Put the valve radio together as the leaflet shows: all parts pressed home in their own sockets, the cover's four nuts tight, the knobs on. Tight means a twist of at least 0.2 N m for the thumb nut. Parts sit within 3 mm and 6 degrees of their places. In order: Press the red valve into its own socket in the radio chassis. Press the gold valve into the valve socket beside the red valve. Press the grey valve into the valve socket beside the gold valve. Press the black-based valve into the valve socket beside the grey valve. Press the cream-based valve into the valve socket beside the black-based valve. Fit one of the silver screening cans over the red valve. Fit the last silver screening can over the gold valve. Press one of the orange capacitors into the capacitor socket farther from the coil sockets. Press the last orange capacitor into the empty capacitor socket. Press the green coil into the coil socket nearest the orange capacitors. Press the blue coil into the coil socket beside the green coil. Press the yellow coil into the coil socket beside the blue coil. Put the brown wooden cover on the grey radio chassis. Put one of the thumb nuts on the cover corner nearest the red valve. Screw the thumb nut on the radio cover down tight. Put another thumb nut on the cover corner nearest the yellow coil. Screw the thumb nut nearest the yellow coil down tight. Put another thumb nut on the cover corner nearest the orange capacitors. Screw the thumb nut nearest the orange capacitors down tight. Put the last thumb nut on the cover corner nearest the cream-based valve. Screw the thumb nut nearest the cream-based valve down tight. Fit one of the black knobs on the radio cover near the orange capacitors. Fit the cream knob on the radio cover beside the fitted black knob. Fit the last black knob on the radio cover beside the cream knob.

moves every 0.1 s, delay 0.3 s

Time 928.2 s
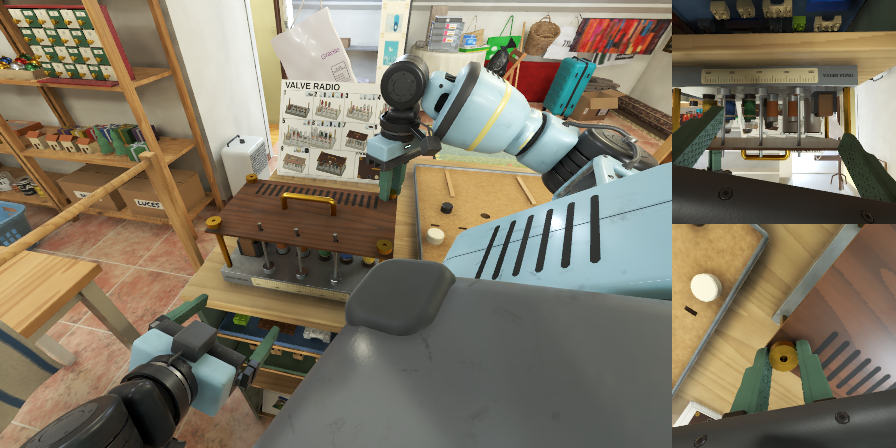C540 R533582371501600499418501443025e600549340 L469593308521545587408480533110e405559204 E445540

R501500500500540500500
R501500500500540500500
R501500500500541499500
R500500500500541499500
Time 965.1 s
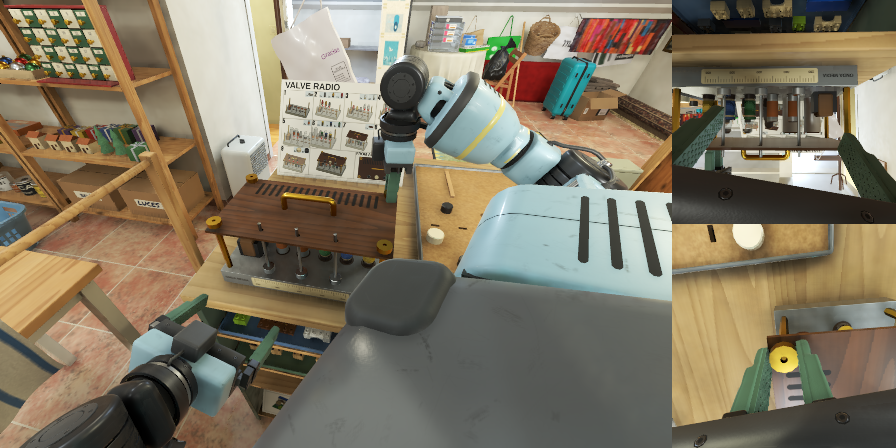C540 R534582371501600500493500400025e597558341 L469593308521545587408480533110e405559204 E445540

R500500500500505500500
R500500500500504500500
R500500500500504500500
R500500500500505500500
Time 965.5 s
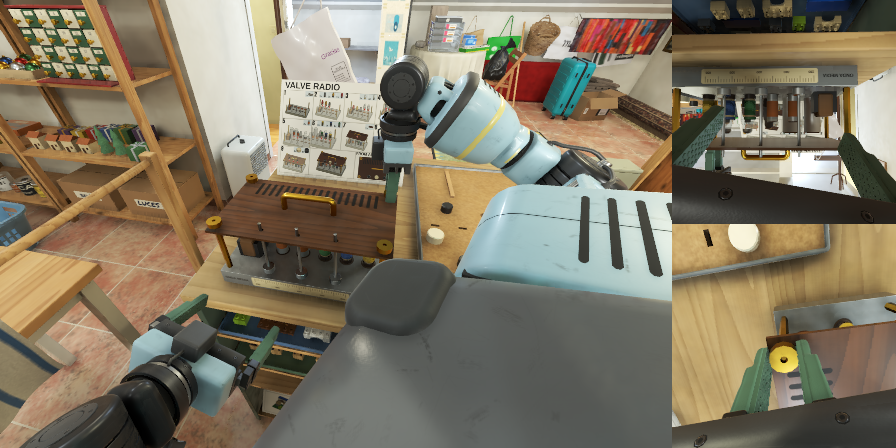C540 R534582371501600500488500401025e597558341 L469593308521545587408480533110e405559204 E445540

R500500500500505500500
R500500500500505500500
R500500500500504500500
R500500500500504500500
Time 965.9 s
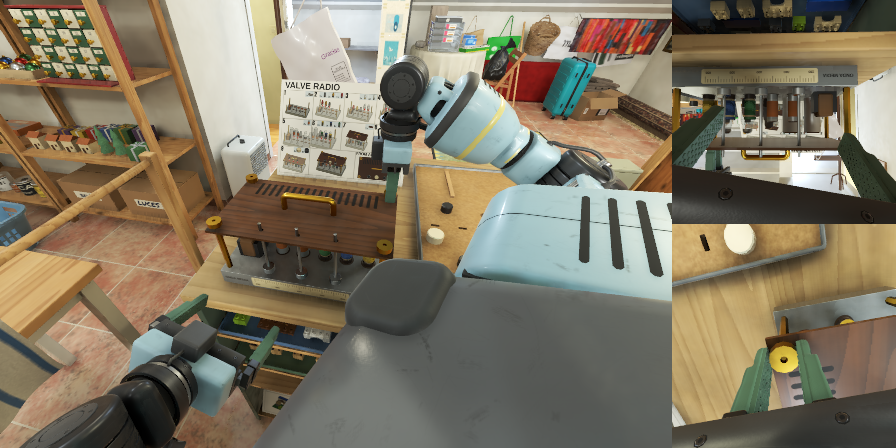C540 R534582371501600500483500402025e596558341 L469593308521545587408480533110e405559204 E445540

R500500500500505500500
R500500500500505500500
R500500500500504500500
R500500500500504500500
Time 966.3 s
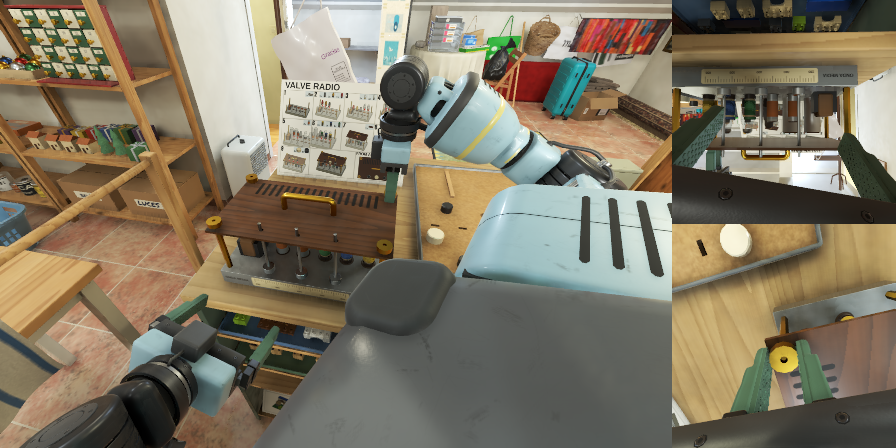C540 R534582371501600500478500403025e596559341 L469593308521545587408480533110e405559204 E445540

R500500500500505500500
R500500500500505500500
R500500500500505500500
R500500500500505500500
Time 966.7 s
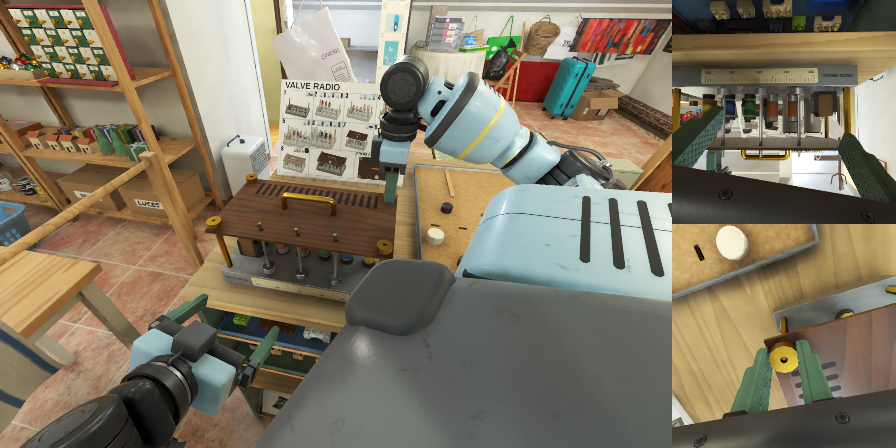C540 R534582371501600500472500404025e596559341 L469593308521545587408480533110e405559204 E445540

R500500500500505500500
R500500500500504500500
R500500500500504500500
R500500500500505500500
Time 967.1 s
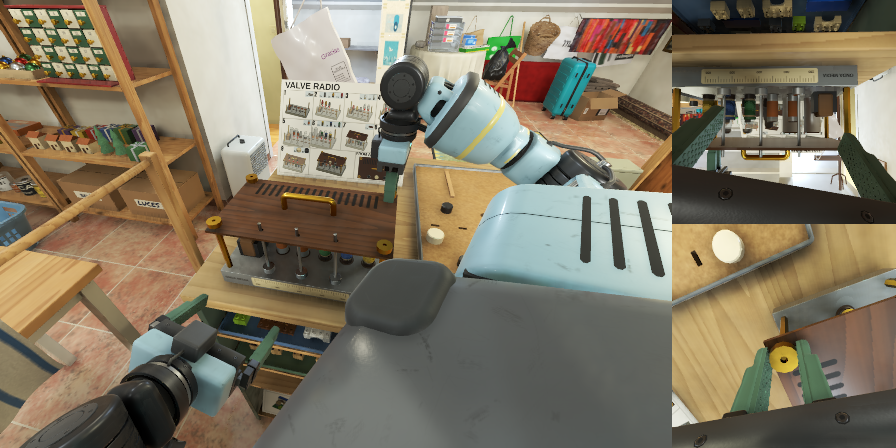C540 R534582371501600500467500406025e596559341 L469593308521545587408480533110e405559204 E445540

R500500500500499500500
hold
hold
hold
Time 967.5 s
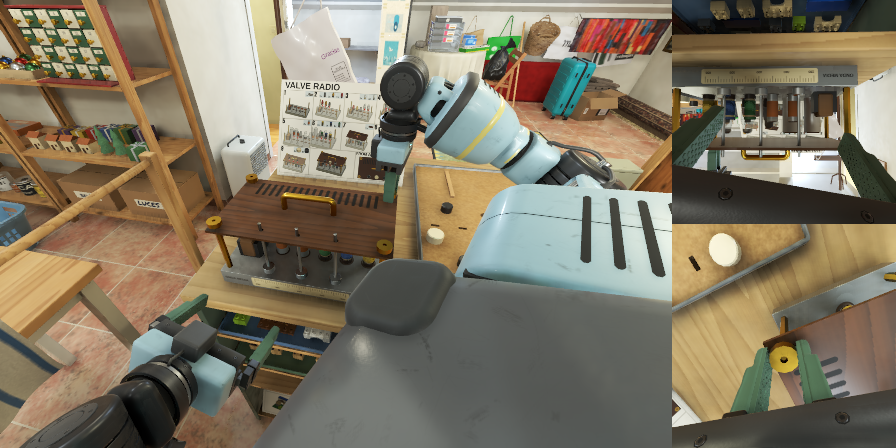C540 R534582371501600500462500408025e596559341 L469593308521545587408480533110e405559204 E445540

hold
R500500500500500500514
hold
hold
hold
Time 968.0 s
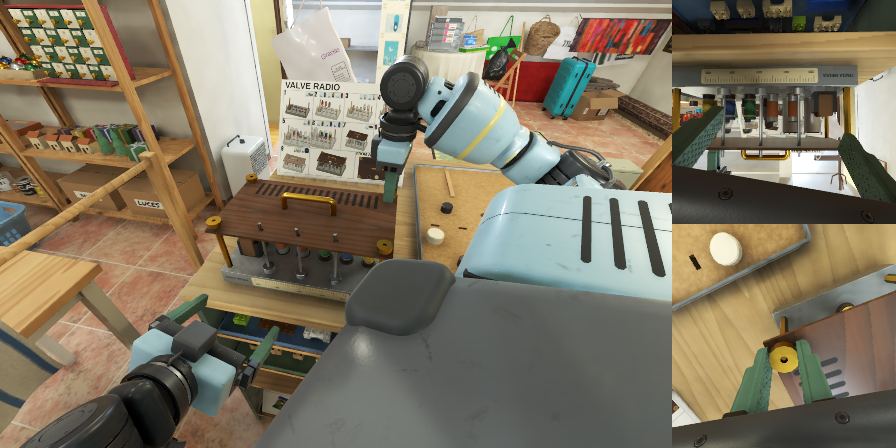C540 R534582371501600500464500407024e596559341 L469593308521545587408480533110e405559204 E445540

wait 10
R500500500500498500500
R500500500500490500500
R500500500500483500500
R500500500500480500500
R500500500500480500500
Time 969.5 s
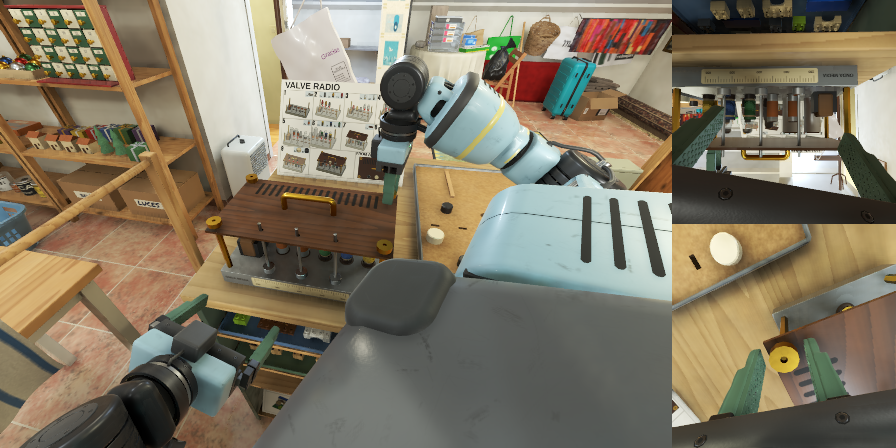C540 R534582371501600500465500406038e596559341 L469593308521545587408480533110e405559204 E445540

R500500500500480500500
R500500500500482500500
R500500500500490500500
R499500500500497500500
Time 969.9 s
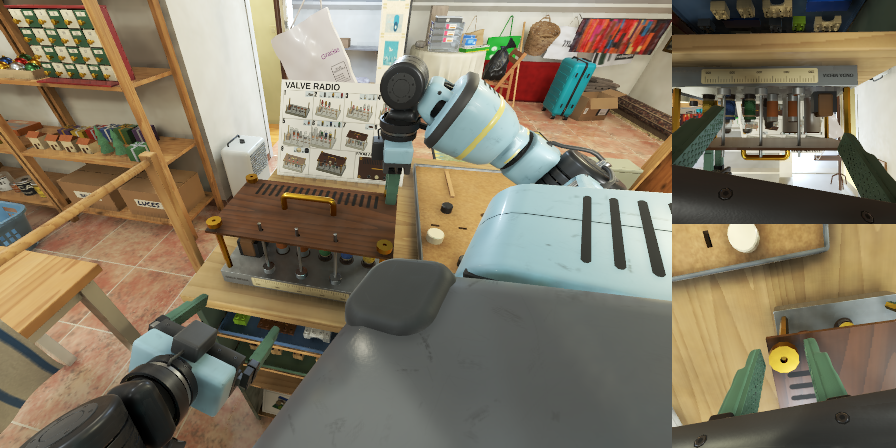C540 R534582371502600500491500400038e596559341 L469593308521545587408480533110e405559204 E445540

hold
R500500501
hold
hold
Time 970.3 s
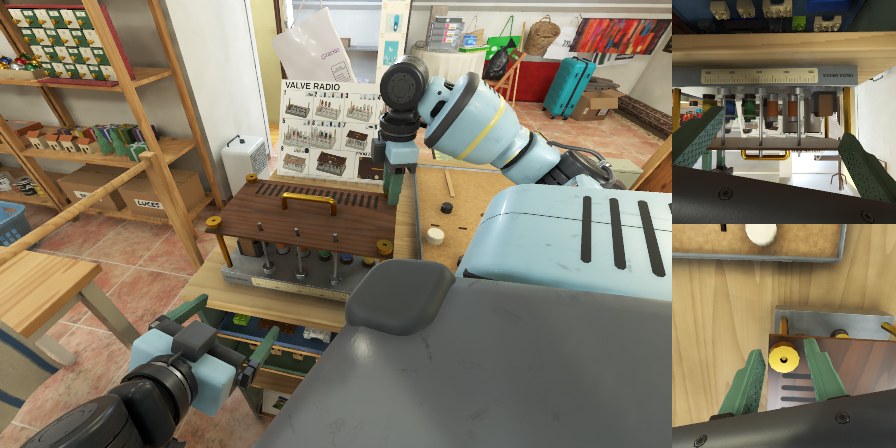C540 R534582371501600500508500400038e596559341 L469593308521545587408480533110e405559204 E445540

hold
R500500500500500500461
hold
hold
hold
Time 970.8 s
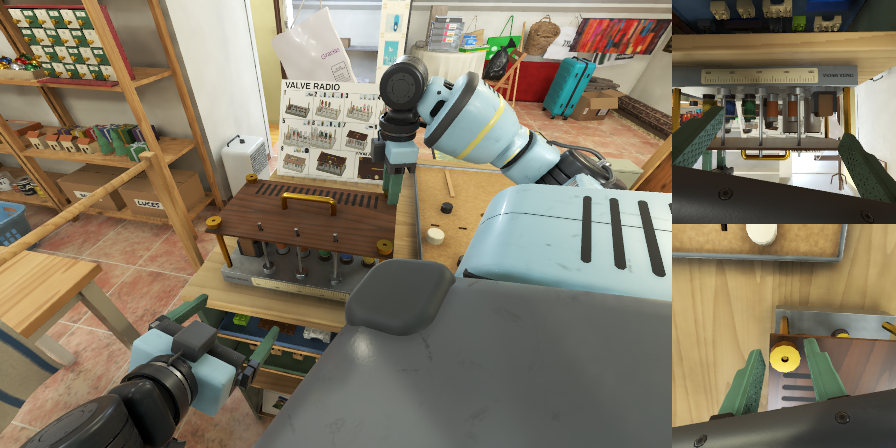C540 R534582372501600500508500400038e596558341 L469593308521545587408480533110e405559204 E445540

R500500500
hold
hold
hold
hold
hold
hold
hold
hold
R500500500500500500500
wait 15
R500500500500501500500
R500500500500505500500
R500500500500510500500
R500500500500511500500
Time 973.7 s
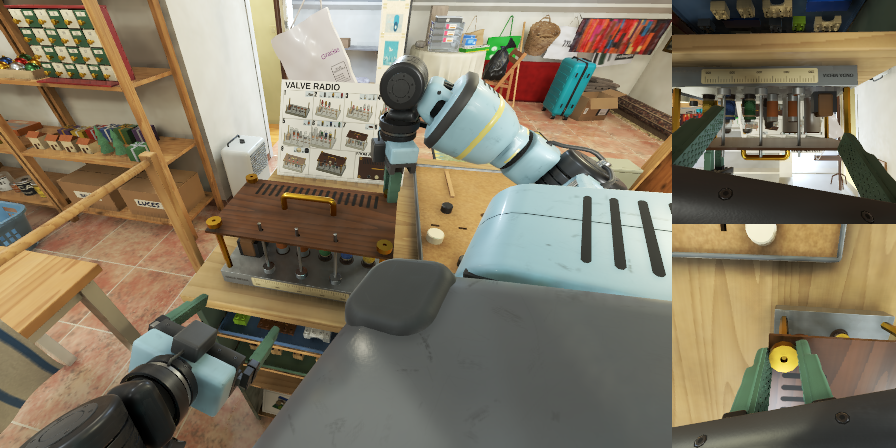C540 R534582371502600500508500400025e596558341 L469593308521545587408480533110e405559204 E445540

R500500500500499500500
hold
hold
hold
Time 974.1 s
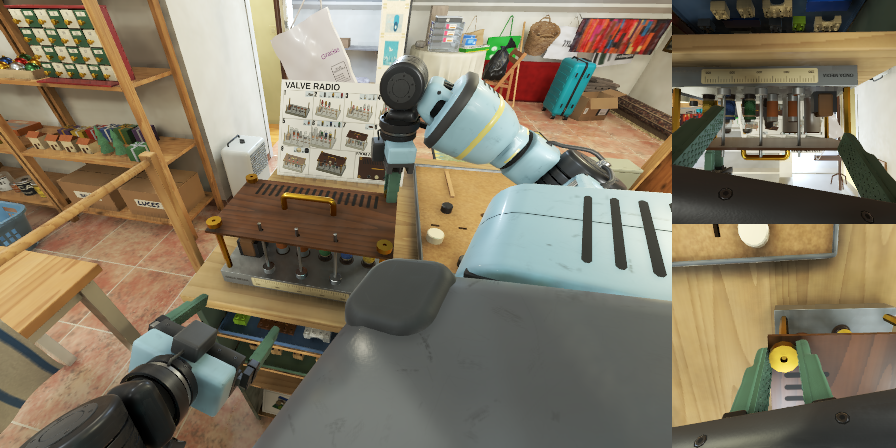C540 R534582371501600500499500400025e596559341 L469593308521545587408480533110e405559204 E445540

hold
R500500500500499500514
hold
R500500500500500500500
hold
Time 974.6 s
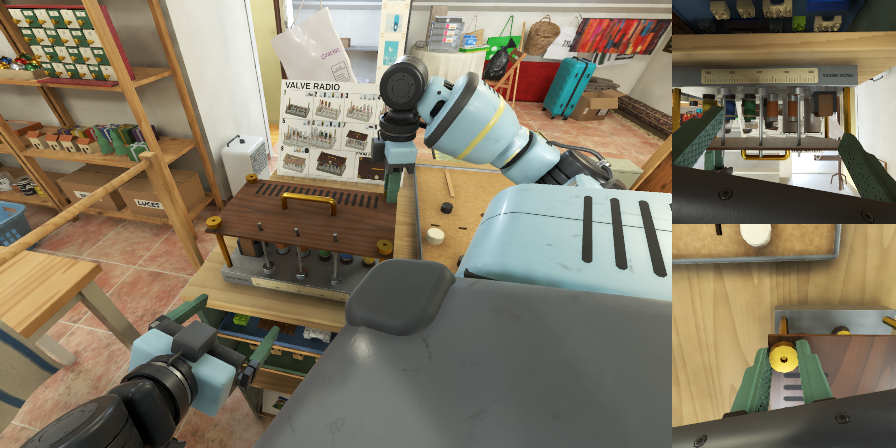C540 R534582371502600500503500400024e596559341 L469593308521545587408480533110e405559204 E445540

hold
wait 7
Re503493499
Re505488499
Re505488499
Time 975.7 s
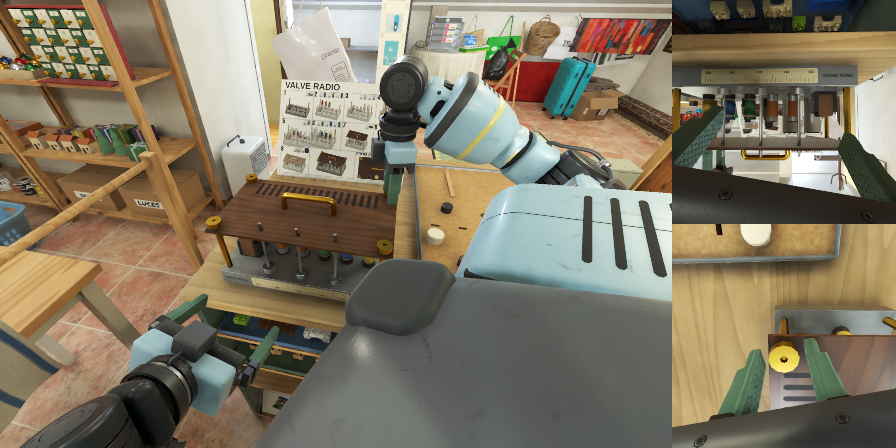C540 R534582371502600500503500400038e596559341 L469593308521545587408480533110e405559204 E445540

hold
Re503491499
hold
Re503491499
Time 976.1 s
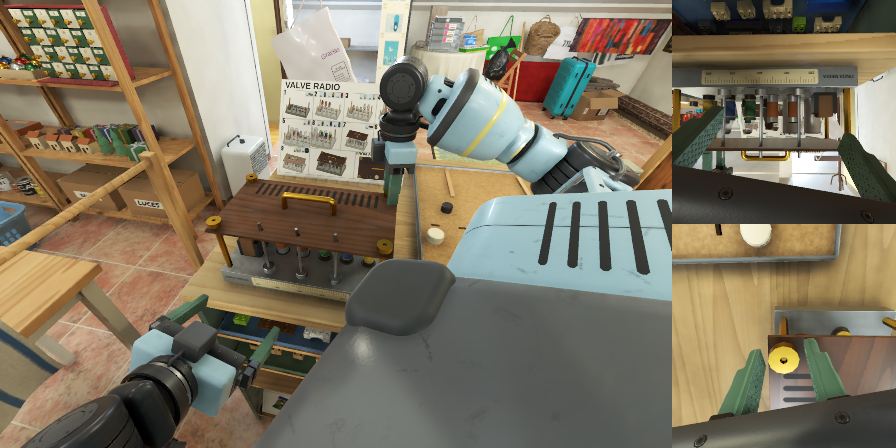C540 R534582371502600500503500400038e598555341 L469593308521545587408480533110e405560204 E445540

hold
Re502492499
hold
Re502493500
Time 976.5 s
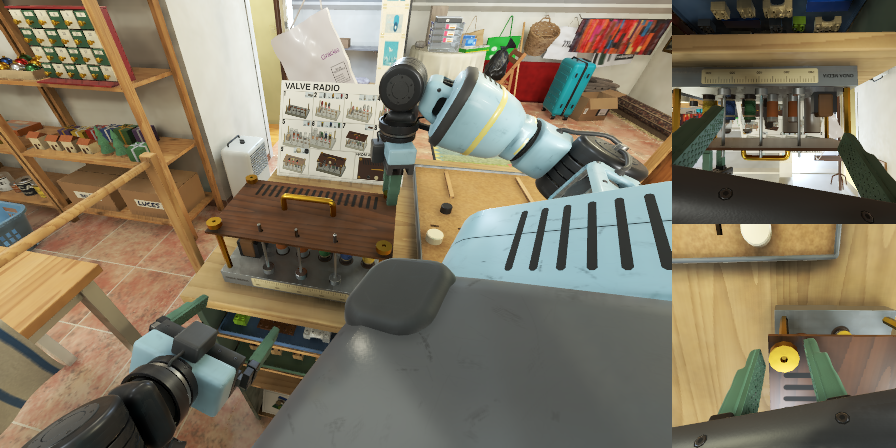C540 R533583372502600500503500400038e599552341 L469594308521545587408480533110e405560204 E445540

hold
Re502495500
hold
Re502494499
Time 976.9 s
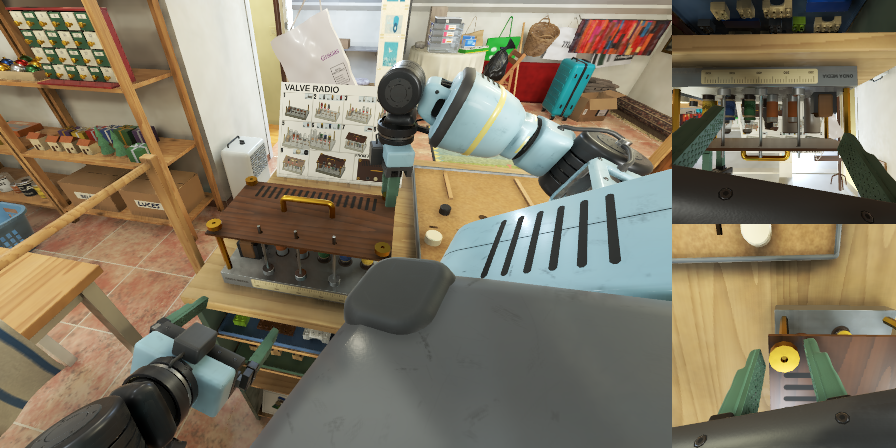C540 R527583373502600500504500400038e594550343 L463594309520545587407480532110e401560205 E445540

Le498502501
Re501494500
Le499503501
Re502489499
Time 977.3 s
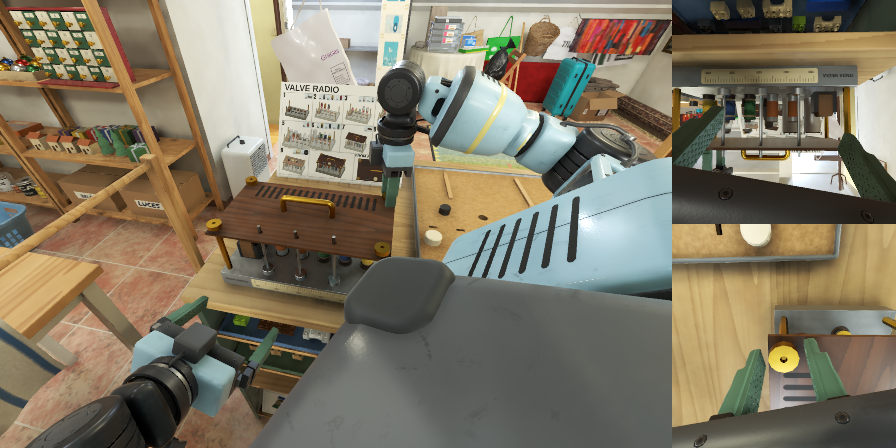C540 R527586373501600500502500400038e593551341 L462596310521545587408479533110e398562206 E445540

Le498505501
Re502492499
Le498506501
Re501494499
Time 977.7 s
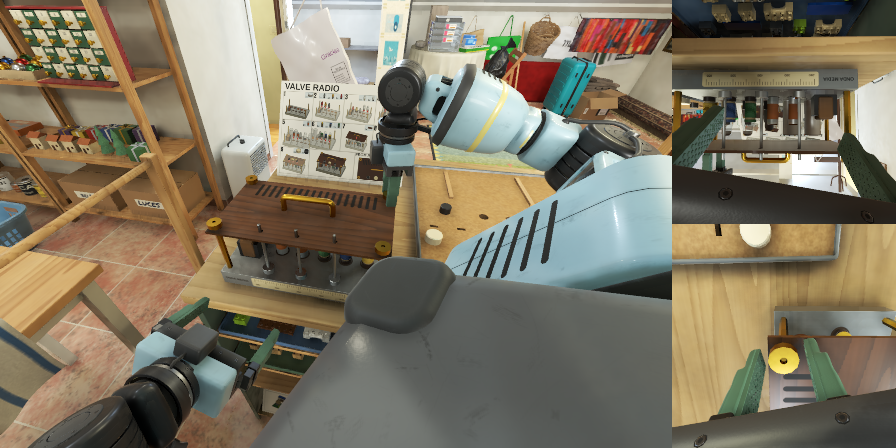C540 R527582373501600500504500400038e594547342 L463593309520545587408479532110e401560205 E445540

Le498506501
hold
hold
hold
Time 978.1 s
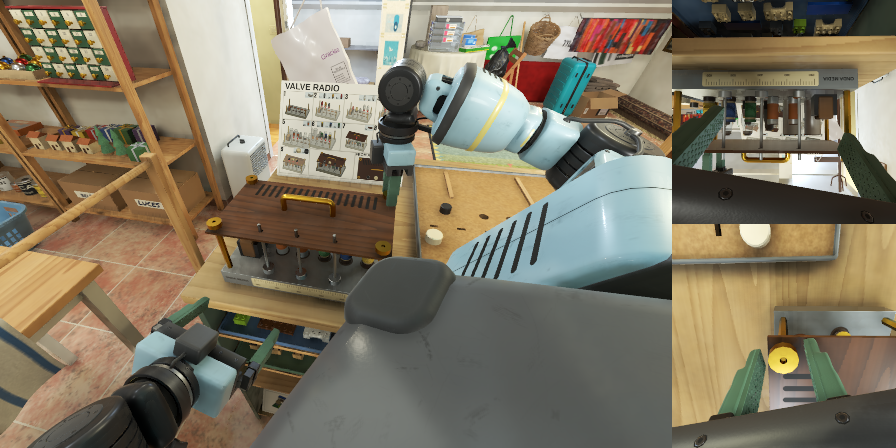C540 R533583372501600500503500400038e600547340 L468593309521545587408479533110e405561204 E445540

R500501500500500500462
hold
hold
hold
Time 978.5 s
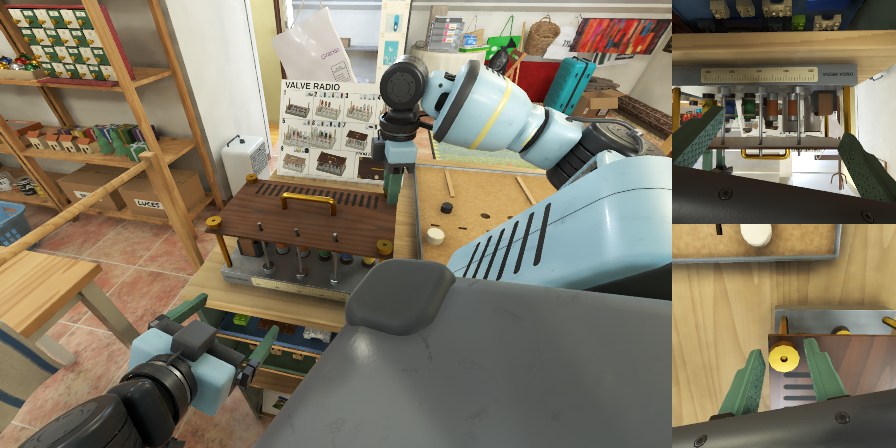C540 R534582371501600500503500400038e600547340 L469593308521545587408480533110e405559204 E445540

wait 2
R500500500500501500500
R500500500500502500500
R500500500500503500500
R500500500500503500500
R500500500500499500500
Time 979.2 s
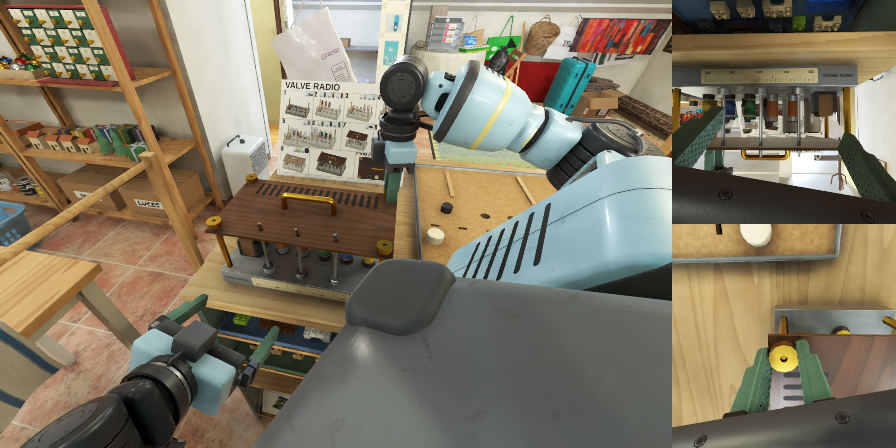C540 R533582371501600500503500400024e600547340 L469593308521545587408480533110e405560204 E445540

hold
hold
hold
hold
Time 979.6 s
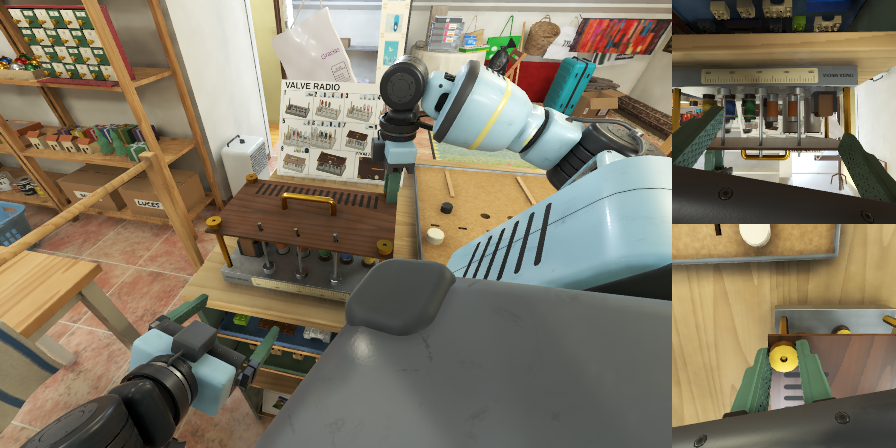C540 R533582371501600500502500400024e600547340 L469593308521545587408480533110e405560204 E445540

R500500500500500500522
hold
hold
hold
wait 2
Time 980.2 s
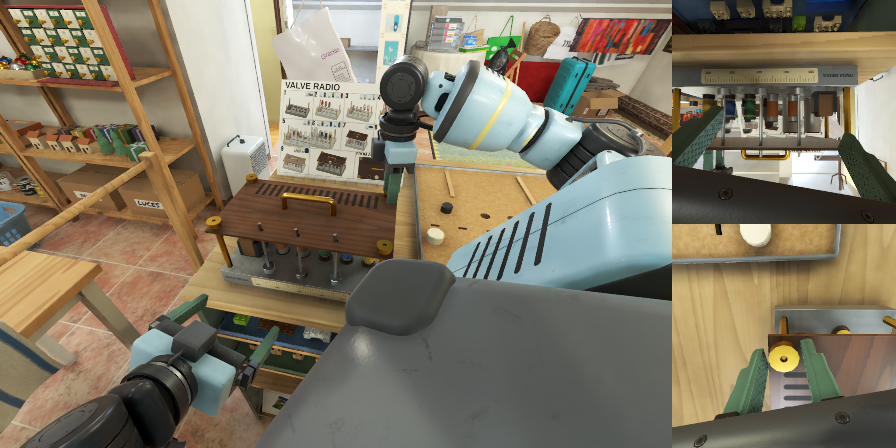C540 R533582371501600500502500400040e600547340 L469593308521545587408480533110e405560204 E445540

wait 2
R500493500e497505502
R501487501
R504484503
R507484505
R514493509500502500500
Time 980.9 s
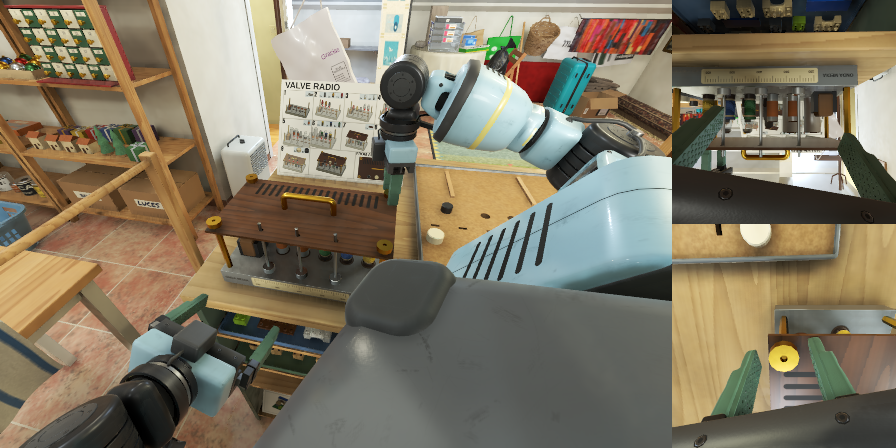C540 R534581371501600500502500400046e600548340 L469593308521545587408480533110e405560204 E445540

R521501514500504500500
R526506517500507500500
R528507519500510500504
R530508520500512500500
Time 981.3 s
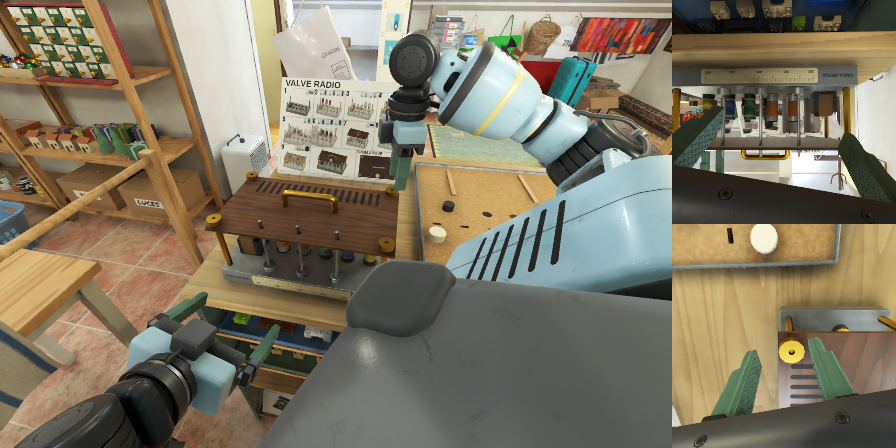C540 R533576375501600500502500400046e596549342 L465593309520545587408480532110e401561206 E445540

R533510522500514500500
R535512525501515500500
R536513526501515500500e508502493
R536514525500515500500
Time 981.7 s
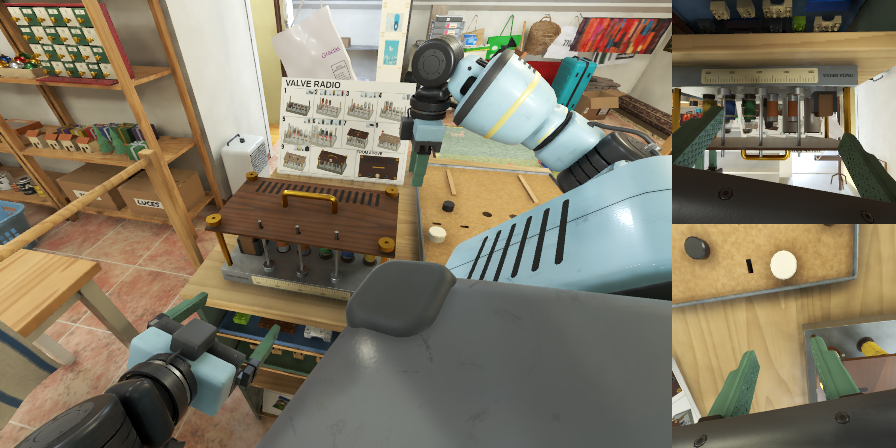C540 R544579383501600500488500401050e600553339 L465594309520545587408480532110e401561206 E445540

R535514522500514500500
R532512520501513500500
R528511518501512500500
R522514515501509500500
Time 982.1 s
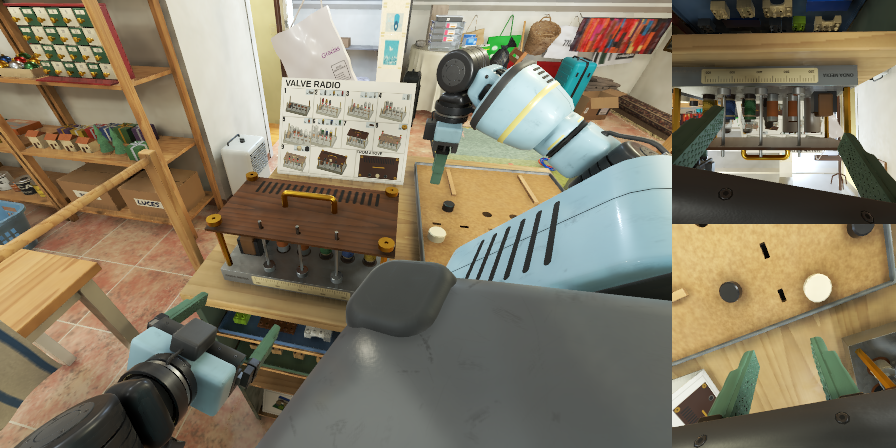C540 R560585394500600499466499406050e603554336 L465594309520545587408480532110e401561205 E445540

R517519513
R513521510
R509522507500501499500
R505520504
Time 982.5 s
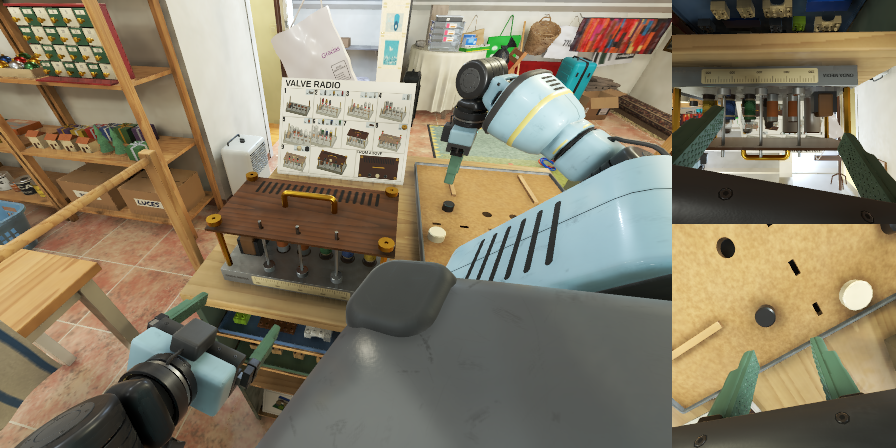C540 R572590402500600500451500413050e604556335 L465594309520545587408480532110e401561206 E445540

R502516501500500500500
R501512500
R500509500
R500505500
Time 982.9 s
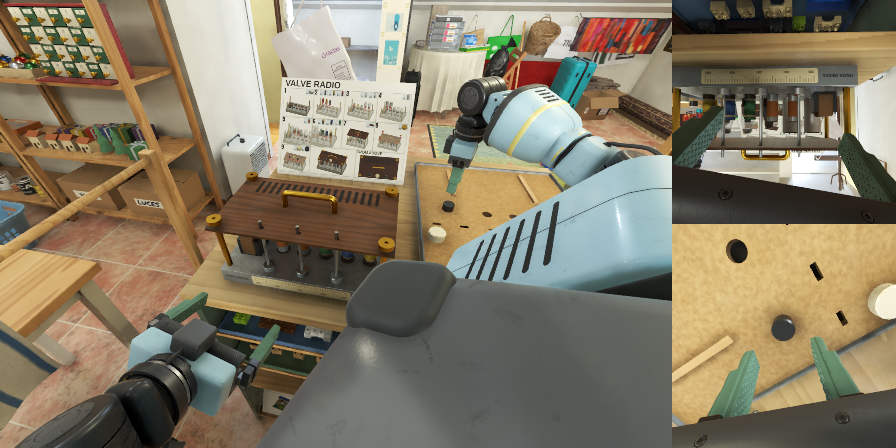C540 R576599405500600500449500414050e604557335 L465594309520545587408480532110e401561206 E445540

hold
hold
R500506500
R500512500
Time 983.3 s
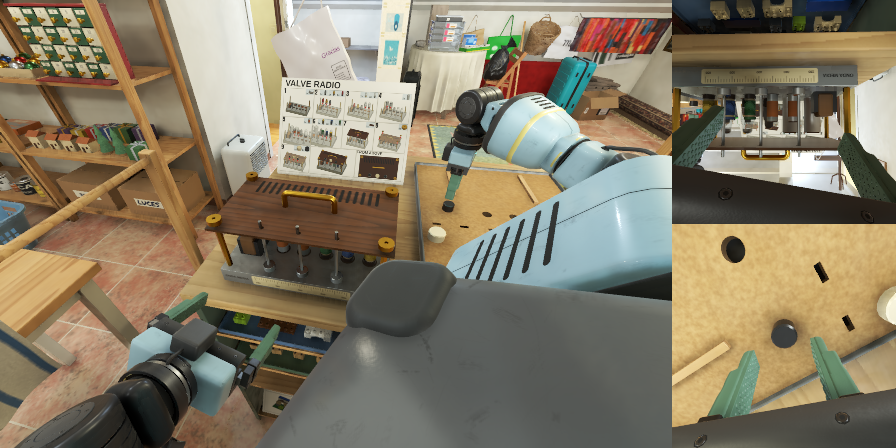C540 R576603405500600500450500414050e604557334 L465594309520545587408480532110e401561206 E445540

R500516500e502499498
R500516500
R501517500
R502516501
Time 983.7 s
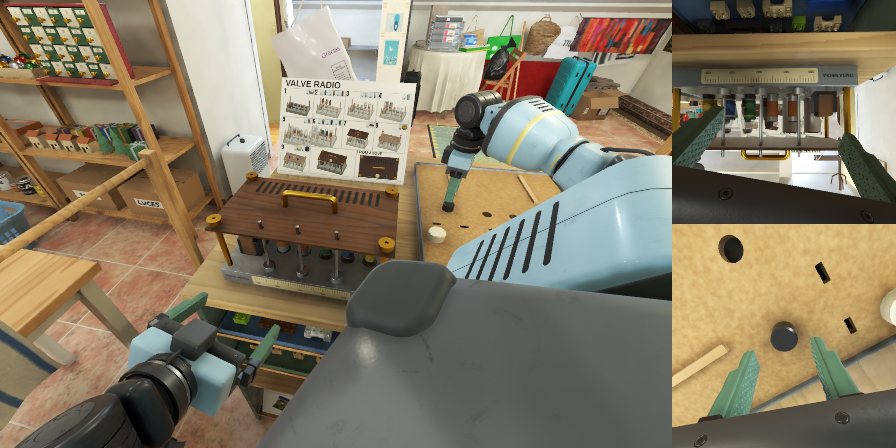C540 R576606405500600500450500414050e605558334 L465594309520545587408480532110e401561206 E445540

R502514500
R500510500
R499506500
hold
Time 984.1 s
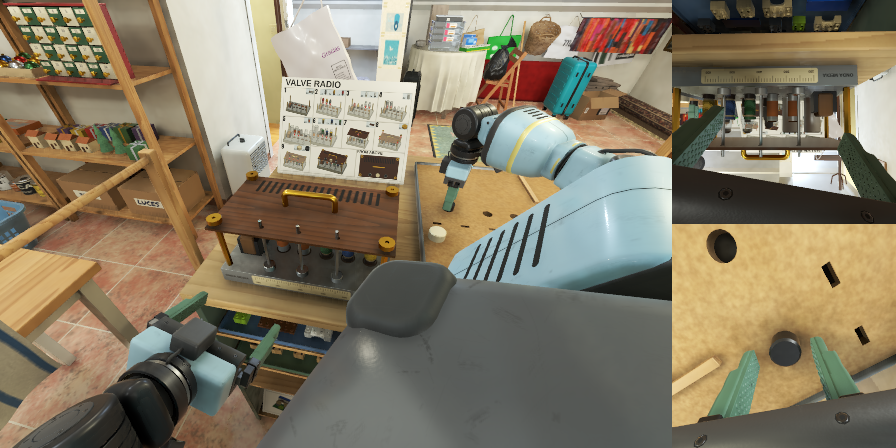C540 R577613405500600500450500414050e605557333 L465593309520545587408480532110e401560206 E445540

R500500500
hold
hold
R500500500501500500492
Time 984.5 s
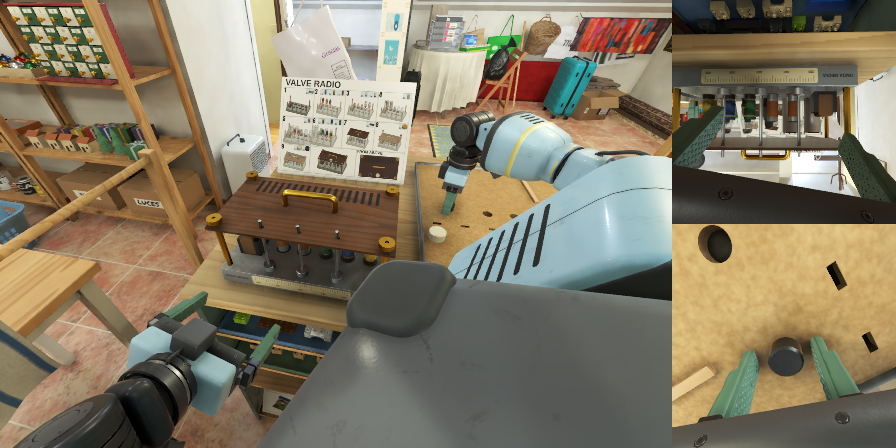C540 R577615405500600500450500414050e605557333 L465593309520545587408480532110e401560206 E445540

hold
R500500500500500500492
hold
R500500500500500500492
hold
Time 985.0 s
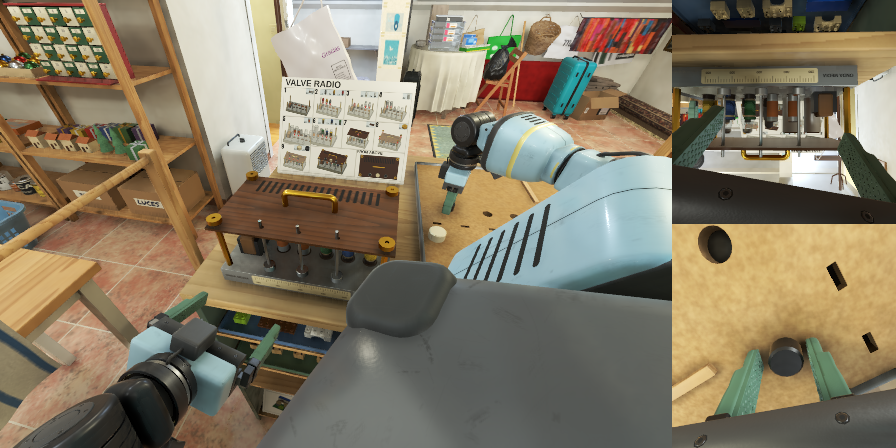C540 R577615405500600501449501414037e605558333 L465593309520545587408480532110e401560206 E445540

R500500500500500500492
hold
R500500500500500500492
hold
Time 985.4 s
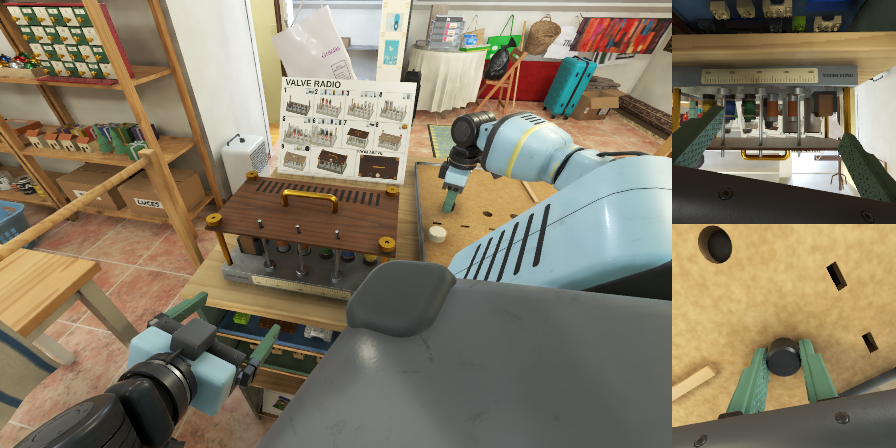C540 R577615405500600501449501414029e605558333 L465593309520545587408480532110e401560205 E445540

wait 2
R500494500
R499489500
R499484499
R500481499
R500478498
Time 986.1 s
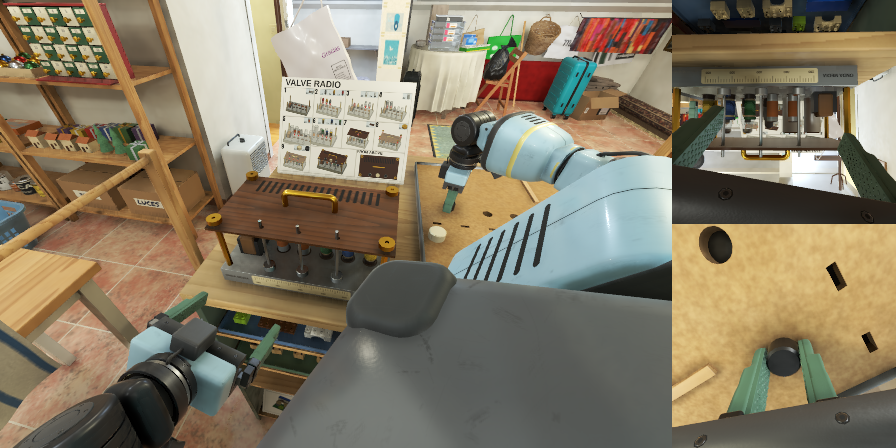C540 R577615405500600501449501414028e605558333 L465593309520545587408480532110e401560205 E445540

R500475498
R498472498
R495469497
R488468494
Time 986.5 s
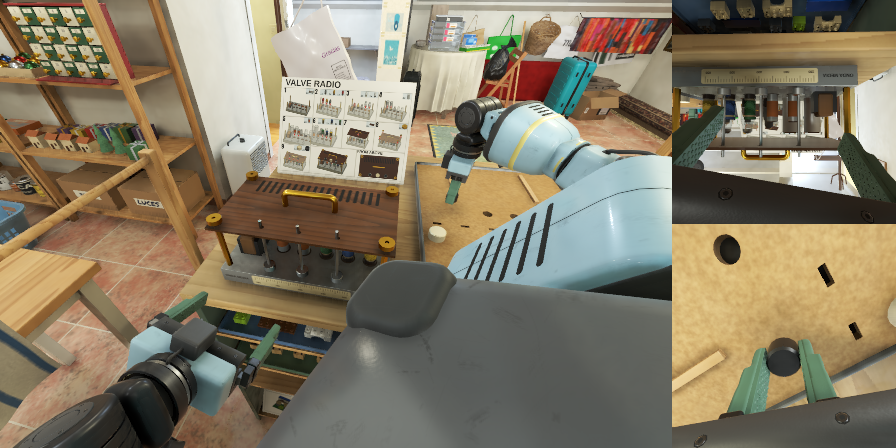C540 R577607404500600501449501414028e606558333 L465593309520545587408480532110e401560205 E445540

R482469490e497493504
R474474484
R467478480
R462481477
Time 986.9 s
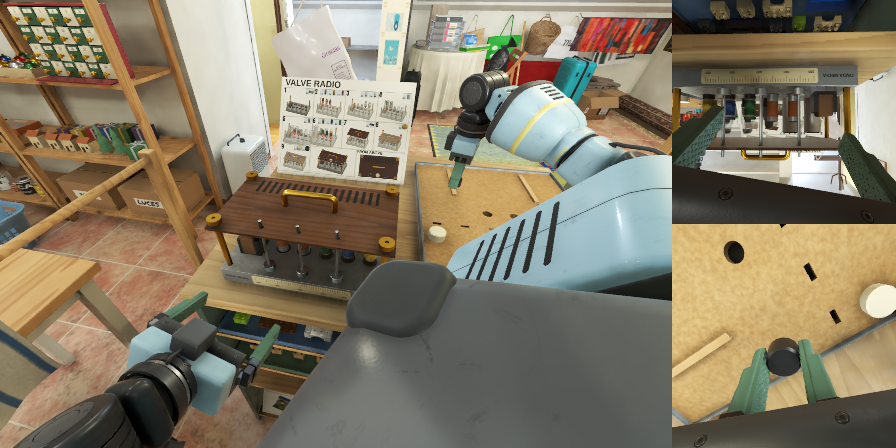C540 R574594403500600501449501414028e605556334 L465593309520545587408480532110e401560205 E445540

R459482474
R457485473
R455486474
R455485474
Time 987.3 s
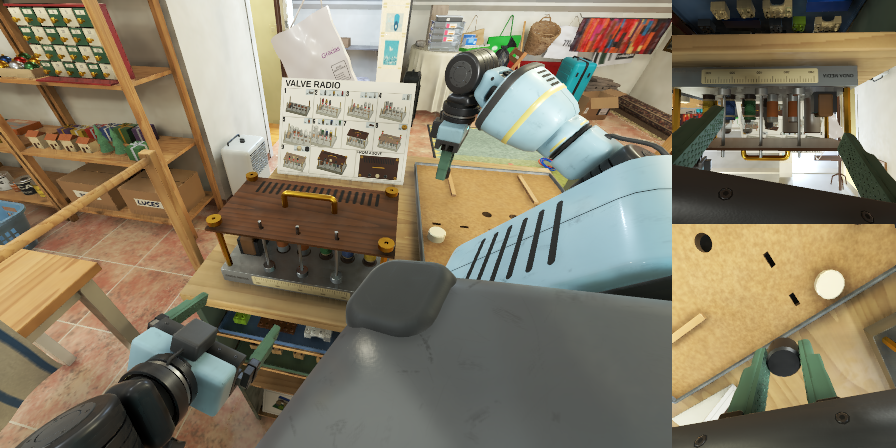C540 R561584395500600501449501414028e603555336 L465594309520545587408480532110e401561206 E445540

R456484474
R456488473
R455492473
R453494475
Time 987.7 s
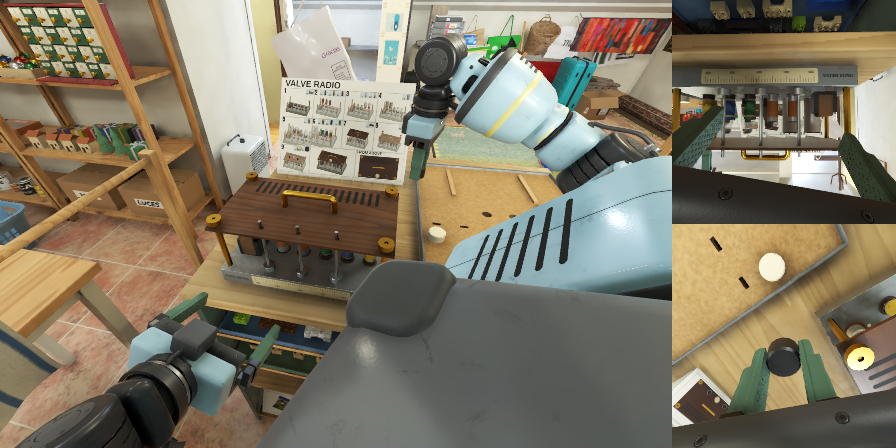C540 R542577383501600501449501414028e598552340 L465594309520545587408480532110e401561206 E445540

R452493477
R453493479e469481515
R453493480
R454494480e465483513
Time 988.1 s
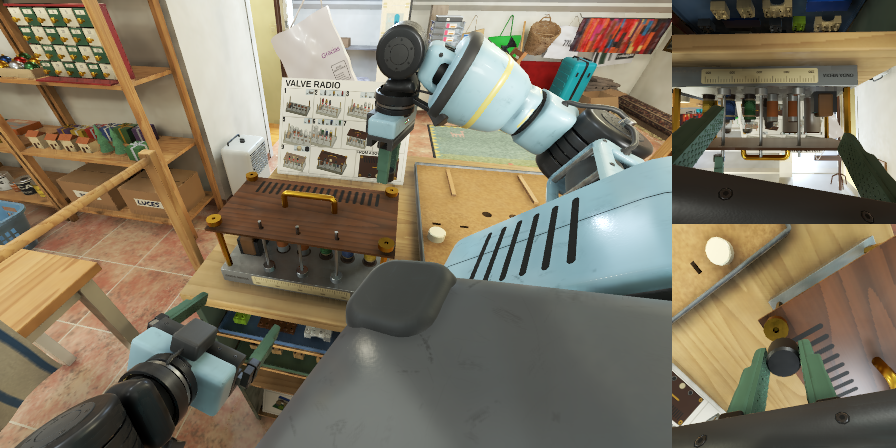C540 R523573372501600501449501414028e590545346 L465594309520545587408480532110e401561206 E445540

R455494480
R458497481
R461495483
R464496484
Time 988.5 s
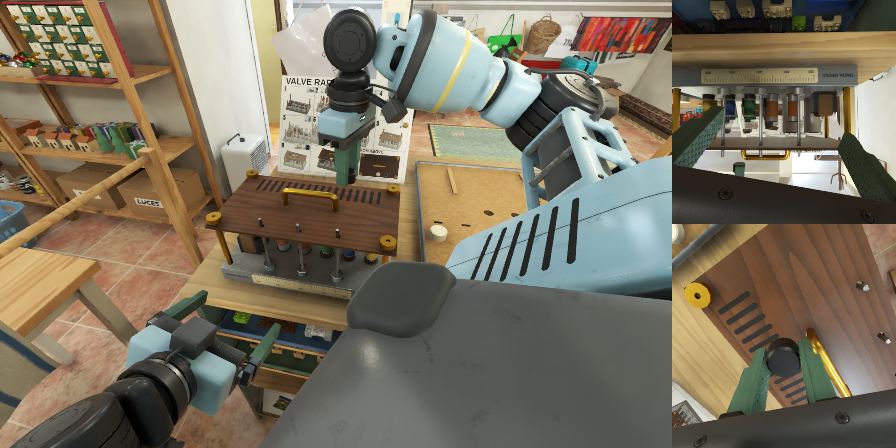C540 R504569363500600501449501414028e576536351 L465593309521545587408480532110e401560206 E445540

R468499485e470491504
R471501487
R475501488
R478502489
